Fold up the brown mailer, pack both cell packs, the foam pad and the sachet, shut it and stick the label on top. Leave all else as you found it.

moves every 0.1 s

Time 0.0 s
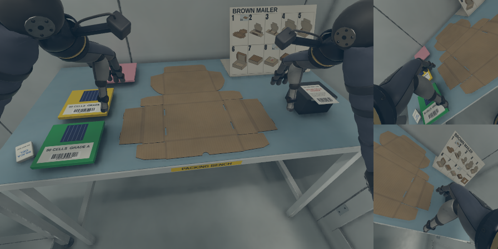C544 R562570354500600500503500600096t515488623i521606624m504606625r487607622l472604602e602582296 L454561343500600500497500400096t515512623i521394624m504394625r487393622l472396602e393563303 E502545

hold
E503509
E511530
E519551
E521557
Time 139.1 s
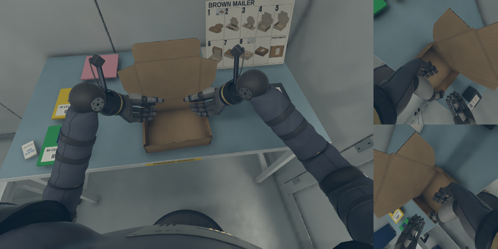C558 R501617347408538510538582543032t515523625i521570626m504570625r487571621l473573609e589608279 L473617344587538531547418467052t516486625i521419625m504419625r487419622l472417610e418625261 E507558

Lt541473494i502470496m500480502r500488500l499497499
Lt552450478i504449481m500458497r498472499l496488496
Lt535435461i504453475m501441482r497456489l491472486
Lt496434455i503474483m501456481r496452477l490470482
Lt484457469i501491492r498472483l493477483
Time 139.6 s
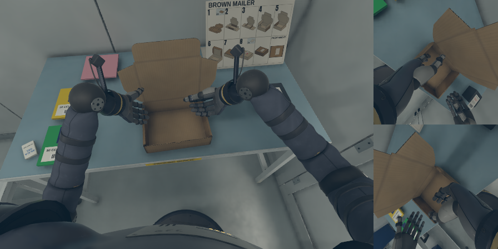C558 R501617347408538510538582543032t515523625i521570626m504570625r487571621l473573609e589608279 L473617344587538531547418467033t565407582i526361602m504355610r483365607l463386594e418625261 E507558

Lt488481485i501494494m500490490l496488489
Lt495495496m500493493r499493493l498494494
Lt498498499r499495495l499497497
Rt515506500i501512500m500504501 Lt498499501i500500499m500498498r499496496
Rt539524493i502536496m500523504r500513502l498504500
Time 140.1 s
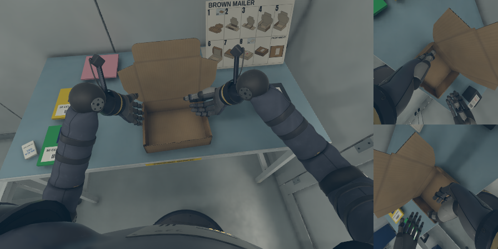C558 R501617347408538510538582543033t519524625i521573626m504571626r487571621l473573609e589608279 L473617344587538531547418467029t556396574i527357597m504347602r482356598l460377585e418625261 E507558

Rt549544477i504555485m500556496r498539499l494515498 Lt501501501i500500499
Rt535558462i504553475m501570480r497554490l490533490 Lt499500500
Rt501559456i503532480m501548479r496556474l490539481
Rt489537472m501521485l494528483
Rt485517488i501508492m500509491r499515487
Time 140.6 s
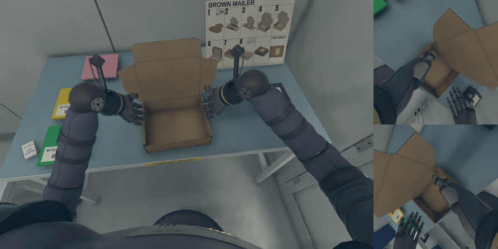C558 R501617347408538510538582543027t561601575i526639602m504647608r483642600l461617591e589608279 L473617344587538531547418467029t555396574i527357596m504347602r482355597l460377585e418625261 E507558

Rt492504498m500507493r500504495l499507493
Rt496502499m500505495l499505495
Rt499501500 B499500504
B496500511
L500499500 B493500519
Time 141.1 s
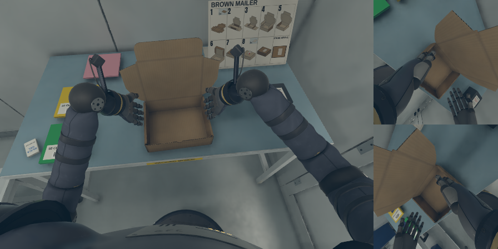C558 R501617347408538510538582543030t556604574i527643597m504653602r483644597l460623585e589608278 L473617344587538531548418467029t555396574i527357596m504347602r482355597l460377585e418625261 E507558

B491500527
R499499499 B488500535
R499499500 L499500499 B485499543
B483499550
B481499555
